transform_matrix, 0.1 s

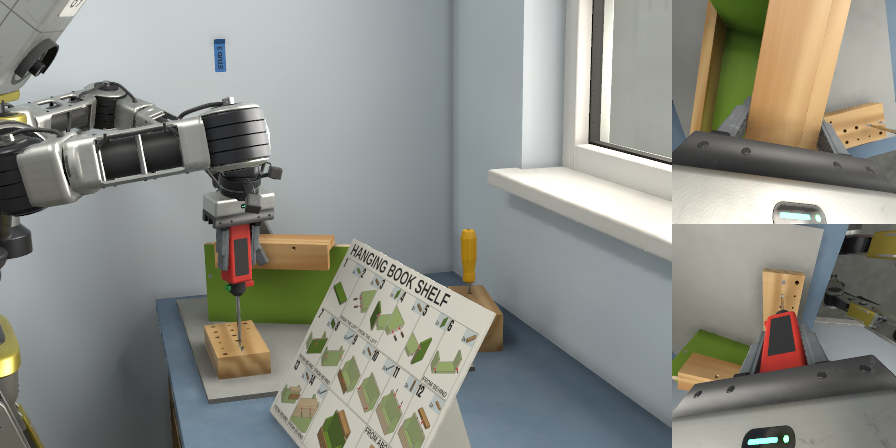R 403 -59 204, -3 18 -98, -99 -16 0, 42. L 526 126 159, 35 -23 -91, -58 -82 -1, 76. Base. Camera -93 -1554 613, 41 89 -22, 91 -42 -3
right matrix: 0.154 -0.988 -0.028 0.403 -0.972 -0.157 0.176 -0.059 -0.178 0.000 -0.984 0.204; gripper: 0.042
left matrix: 0.738 -0.578 0.349 0.526 -0.528 -0.816 -0.234 0.126 0.420 -0.012 -0.908 0.159; gripper: 0.076
base: 0.000 0.000 0.000

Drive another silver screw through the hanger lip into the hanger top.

right matrix: 0.151 -0.988 -0.033 0.402 -0.974 -0.154 0.168 -0.060 -0.171 0.006 -0.985 0.195; gripper: 0.032
left matrix: 0.739 -0.577 0.347 0.526 -0.527 -0.817 -0.236 0.126 0.420 -0.009 -0.908 0.159; gripper: 0.036
